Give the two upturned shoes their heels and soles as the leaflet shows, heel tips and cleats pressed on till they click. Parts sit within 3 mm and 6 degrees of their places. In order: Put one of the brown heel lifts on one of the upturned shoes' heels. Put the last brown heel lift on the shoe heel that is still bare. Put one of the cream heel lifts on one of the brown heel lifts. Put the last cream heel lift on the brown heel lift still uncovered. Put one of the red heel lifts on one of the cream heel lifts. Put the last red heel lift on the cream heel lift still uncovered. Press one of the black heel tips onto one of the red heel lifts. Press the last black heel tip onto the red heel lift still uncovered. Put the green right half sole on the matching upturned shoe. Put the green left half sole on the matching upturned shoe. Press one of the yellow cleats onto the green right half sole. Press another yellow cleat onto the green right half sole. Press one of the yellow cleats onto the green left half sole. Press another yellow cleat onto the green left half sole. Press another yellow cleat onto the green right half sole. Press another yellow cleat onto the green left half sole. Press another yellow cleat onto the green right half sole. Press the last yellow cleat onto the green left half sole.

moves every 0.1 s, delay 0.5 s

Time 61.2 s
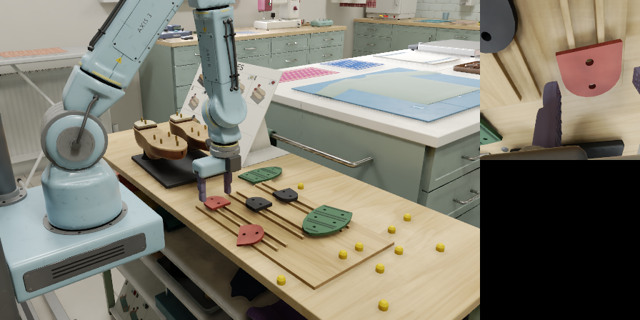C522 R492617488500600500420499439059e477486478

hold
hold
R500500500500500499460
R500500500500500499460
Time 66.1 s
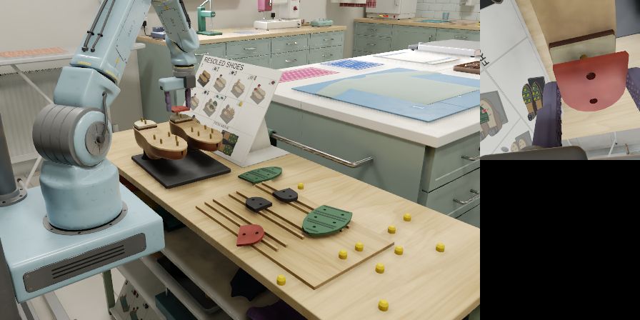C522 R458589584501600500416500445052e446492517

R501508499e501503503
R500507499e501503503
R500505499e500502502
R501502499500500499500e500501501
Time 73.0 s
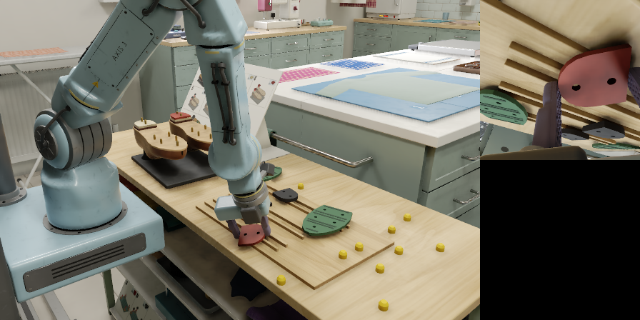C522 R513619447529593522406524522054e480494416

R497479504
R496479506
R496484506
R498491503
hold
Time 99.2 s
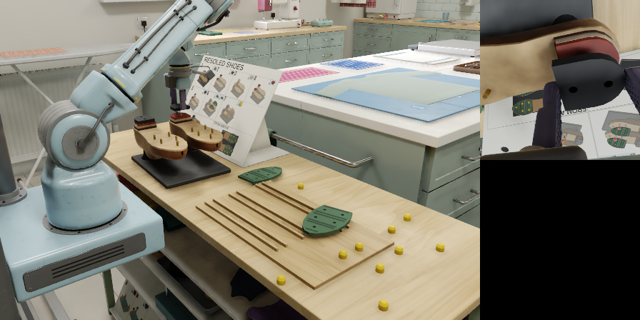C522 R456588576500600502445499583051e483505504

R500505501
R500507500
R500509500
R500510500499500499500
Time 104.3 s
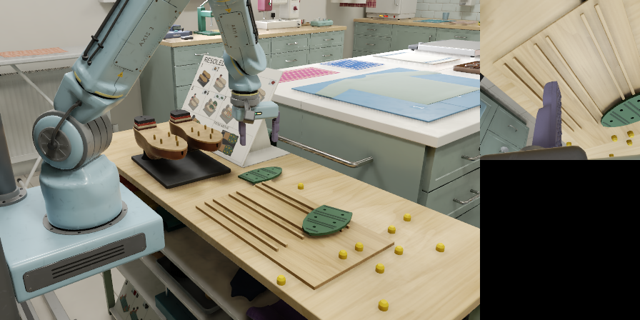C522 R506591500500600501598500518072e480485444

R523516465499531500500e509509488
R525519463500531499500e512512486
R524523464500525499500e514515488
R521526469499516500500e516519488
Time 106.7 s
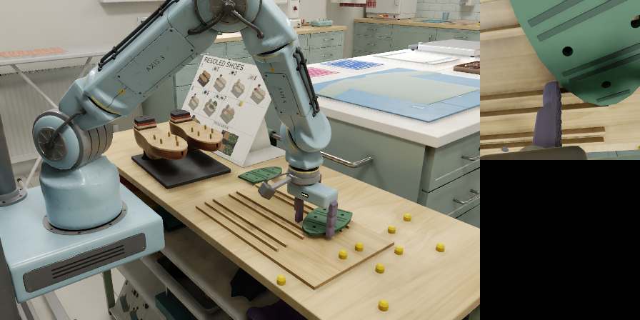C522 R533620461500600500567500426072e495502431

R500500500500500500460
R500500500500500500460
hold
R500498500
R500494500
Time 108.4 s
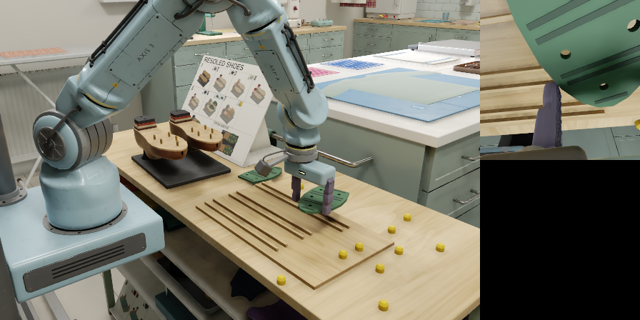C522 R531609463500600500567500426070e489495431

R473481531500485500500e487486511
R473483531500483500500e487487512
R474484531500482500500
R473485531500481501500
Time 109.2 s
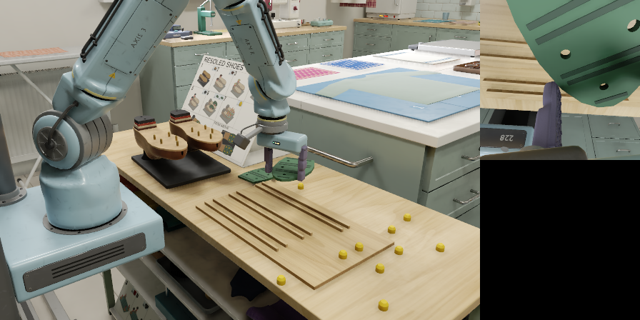C522 R515597483501600500586500450070e479485440

R473489532500481500490e497497513
R472491532500481501490
R472493533500482501500
R473494533500482500500
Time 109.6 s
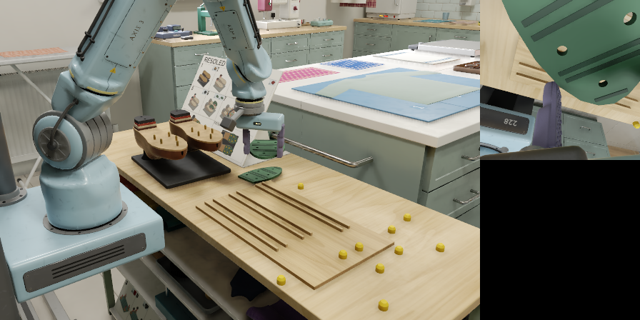C522 R502591497500600500597500476067e475481447

R472496534500481500500
R471499533500483500500
R472504534501486500500
R474509532501490500500e509511528
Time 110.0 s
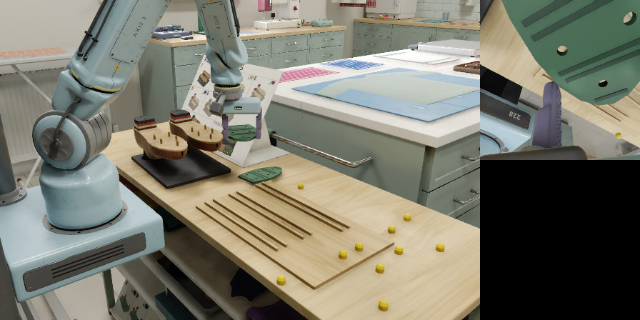C522 R490587511500600499600500504067e474480454

R481512523
R488512513
R494507506500500500500
hold
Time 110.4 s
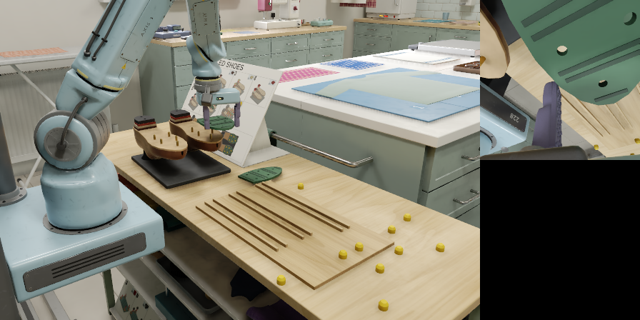C522 R477586527500600499595500530067e474481465

hold
hold
R501501499502501501500
R502502498503502501500
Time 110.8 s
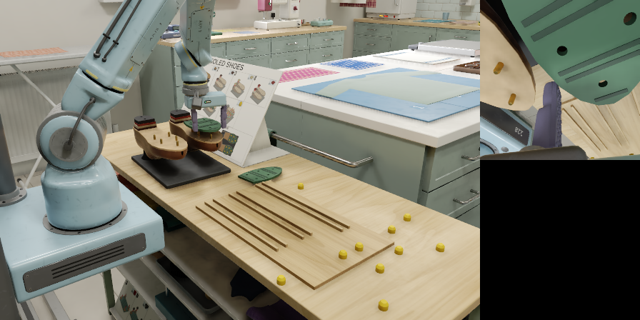C522 R471591534500600499594500534067e477485474

R502503498502502501500
R501503499
R501504499501501500500
R501505500
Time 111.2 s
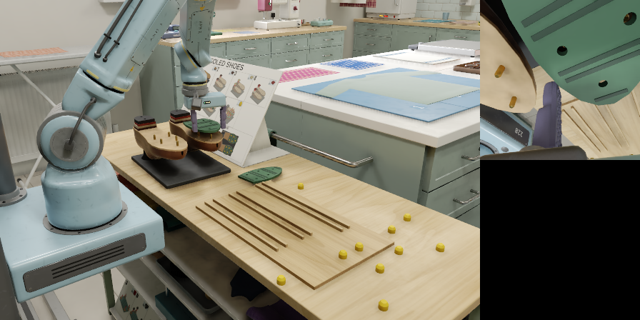C522 R471591534500600500594500534067e477485473

R500506501
R500507500
R500508499
R500507500
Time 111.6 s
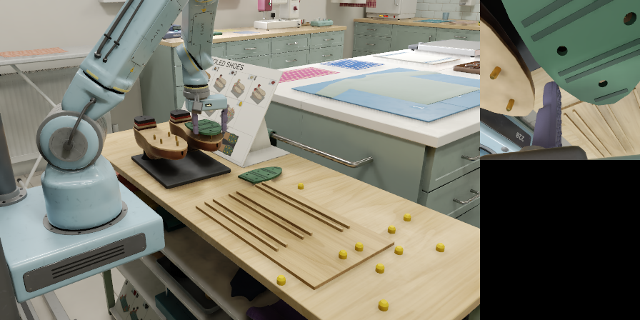C522 R472593533499600502595500532067e478485473

R500504500499500500500
hold
hold
R500501500500500500514
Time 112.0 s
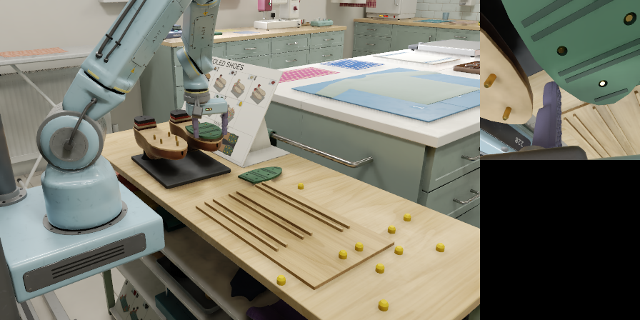C522 R472596533499600503595500532067e479487474

hold
R500500500
R500500500
hold
R501499497
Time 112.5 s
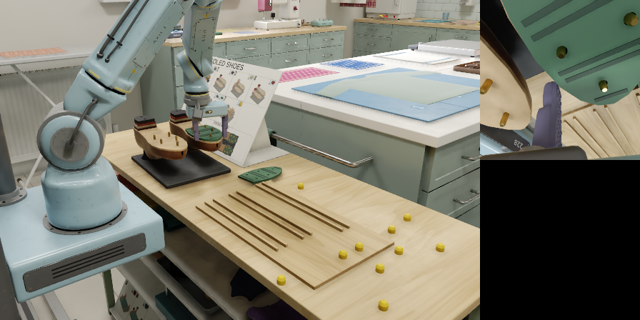C522 R472597533499600502595500532067e480487475

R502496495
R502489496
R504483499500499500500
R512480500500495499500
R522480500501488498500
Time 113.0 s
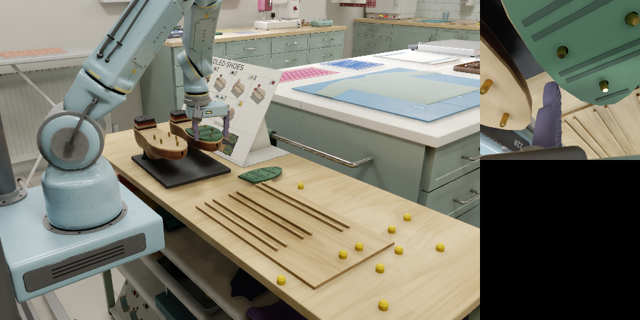C522 R472597533499600502595500532072e480487475

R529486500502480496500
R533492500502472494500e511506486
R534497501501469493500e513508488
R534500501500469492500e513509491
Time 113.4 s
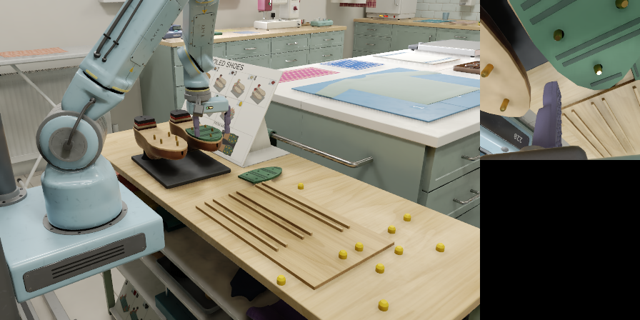C522 R474591532499600502594500533072e477484470

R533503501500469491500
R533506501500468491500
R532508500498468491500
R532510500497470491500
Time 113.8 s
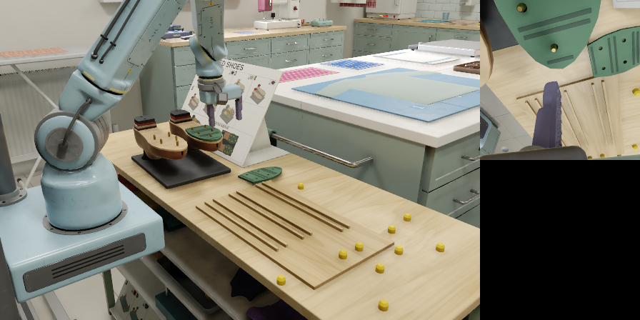C522 R487586532505600506577492563072e481486463

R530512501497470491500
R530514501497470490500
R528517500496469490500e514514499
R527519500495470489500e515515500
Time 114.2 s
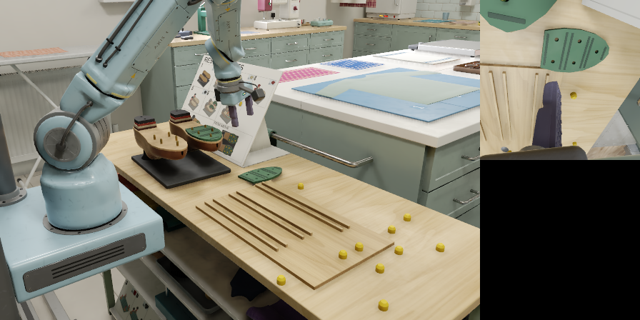C522 R501588532515598510538485592072e487490461

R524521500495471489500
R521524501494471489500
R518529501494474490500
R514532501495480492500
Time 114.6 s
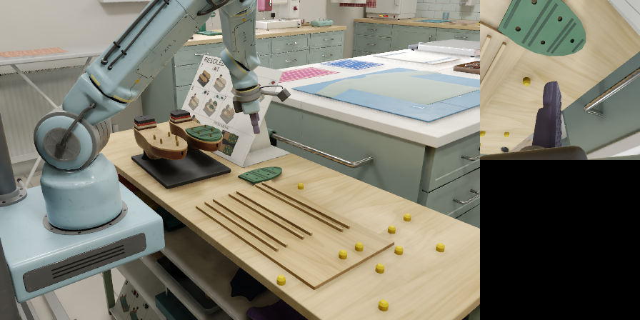C522 R515593532524596513490489599072e493496461

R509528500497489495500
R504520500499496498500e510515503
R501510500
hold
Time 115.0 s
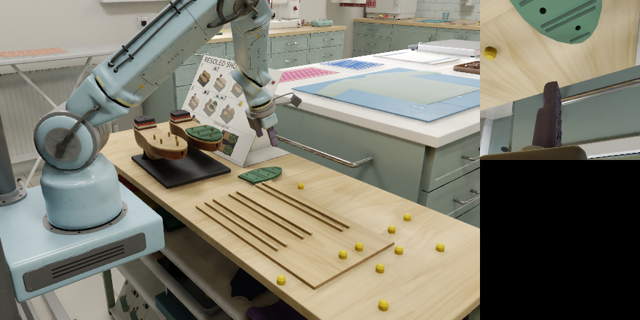C522 R525604532532593517448502585072e498503464

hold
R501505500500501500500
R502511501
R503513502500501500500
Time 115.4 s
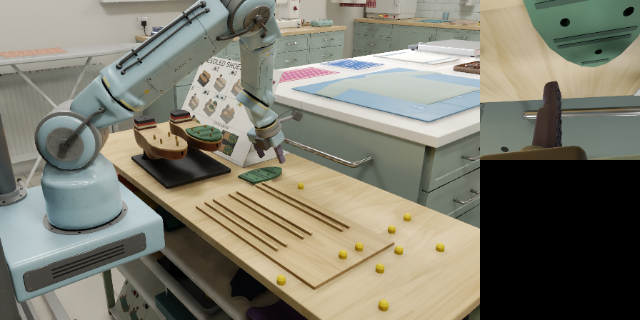C522 R528615532535592519435509576072e502509466

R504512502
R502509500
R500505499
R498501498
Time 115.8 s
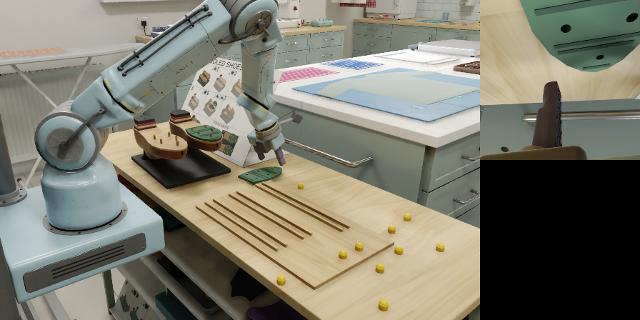C522 R529617532536592519436509576072e503511467

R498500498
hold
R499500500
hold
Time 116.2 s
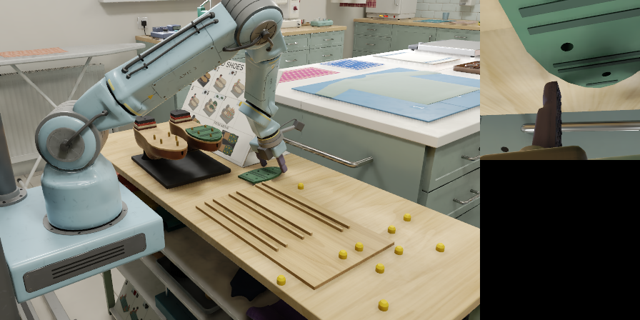C522 R530621533536592518437509577072e505514468

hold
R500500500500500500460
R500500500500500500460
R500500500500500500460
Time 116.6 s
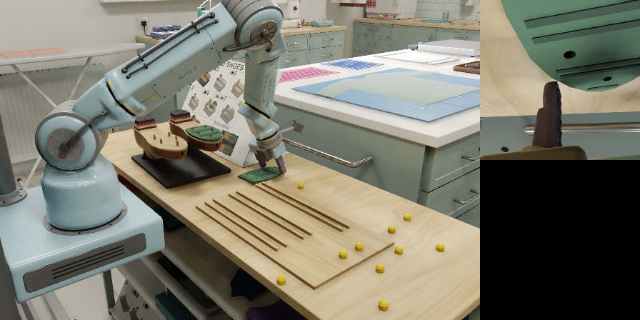C522 R529621532536592518437509577072e505514468

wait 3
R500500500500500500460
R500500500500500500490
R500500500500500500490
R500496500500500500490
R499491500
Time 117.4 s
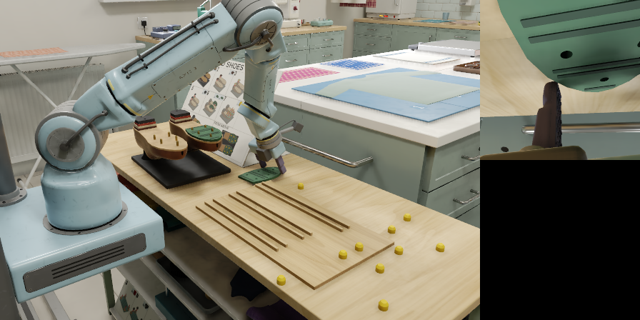C522 R529621532536592518437509577069e505514468

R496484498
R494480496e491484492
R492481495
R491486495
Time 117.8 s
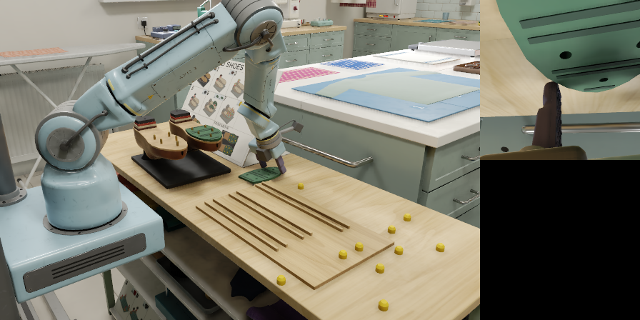C522 R529621532536592518437509577068e505513468

R494492497
hold
hold
hold
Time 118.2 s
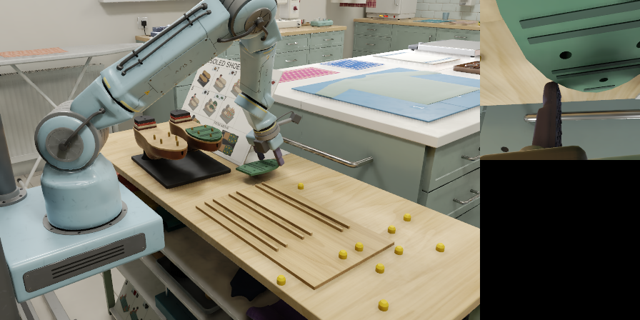C522 R527613531536591518437509577068e501507465

R501492500500501501500
R501482500500502501500
R495472499500506501500
R489468498500512503500e482478494
R479466496500519504500e478476495
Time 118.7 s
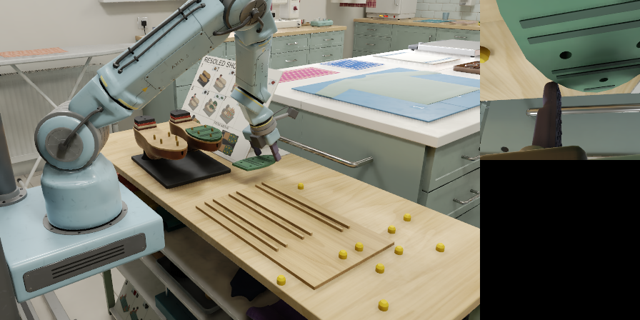C522 R525611530536592518437509577068e499505465

R471466494500524505500
R463468493500527504500
R459472492500529503500
R455476491500529502500
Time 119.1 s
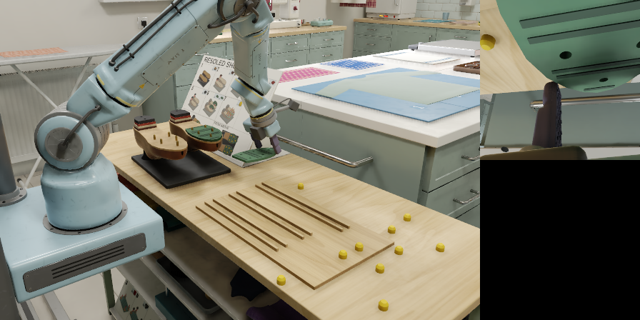C522 R524602530536592516442508581068e493497463

R453479491500529502500e469480506
R452483491499529501500e471483507
R452486491499529500500e470485510
R450489492499530498500e470486511
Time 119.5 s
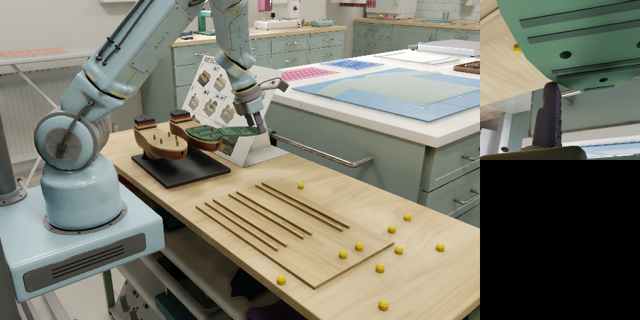C522 R510587527533594504476504597068e480485463

R449492491499529497500e473490512
R450497491498529496500
R451502491498528495500
R456508493499524495500
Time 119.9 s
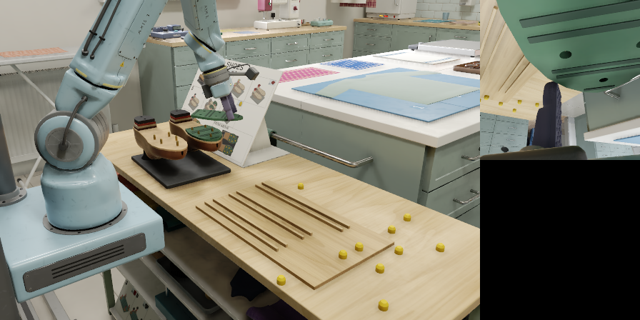C522 R489578523530595490519504598068e466476466

R463514494499520496500
R473522495499514497500
R484525498499508498500
R493523499
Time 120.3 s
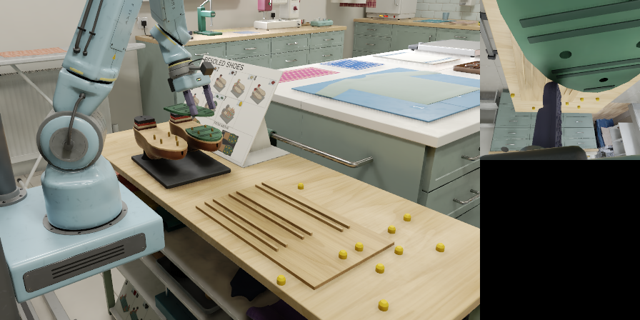C522 R467576520527593475560503580068e455473473

R499518500
R501510500
hold
hold
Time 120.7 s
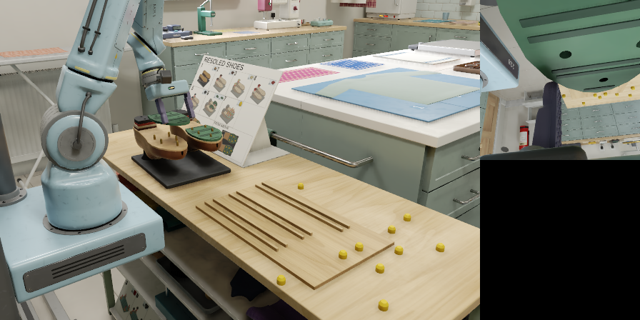C522 R452583517525591467579501561068e457477483

R499501501501500501500e505502499
R499504501502499502500
R499505500
R499505500
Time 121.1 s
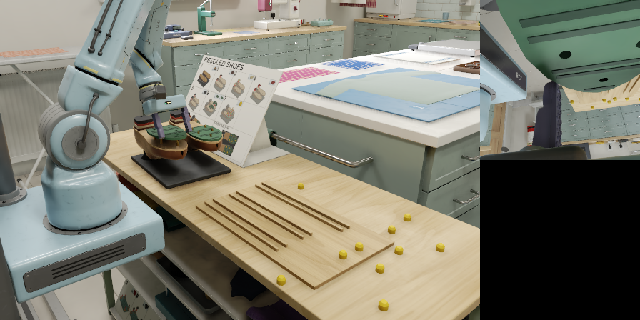C522 R451590517525591466580501560068e461480488

R500506500
R500507500
R500508500
R500507500
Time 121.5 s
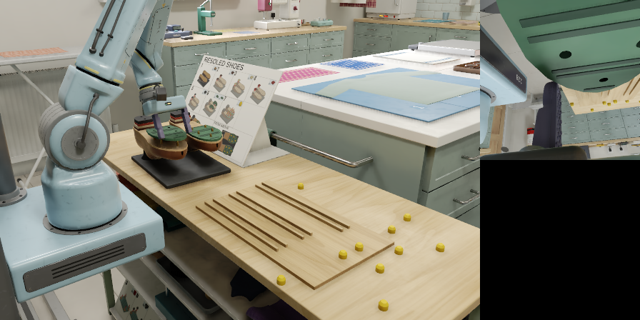C522 R451591517524592468579501561068e462481488

R500504500
hold
hold
R500500500499500500514
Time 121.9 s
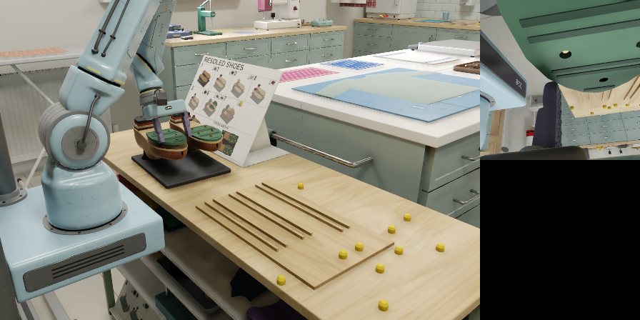C522 R451594517524592468579501561068e464483490

hold
R501500500500500500500
R502498497
R503496495
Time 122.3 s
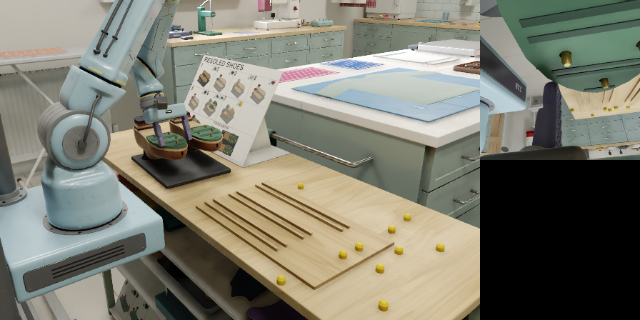C522 R451595517524592468579501561068e465483491

R504490495
R506484495
R517482489
R530483481501500501500
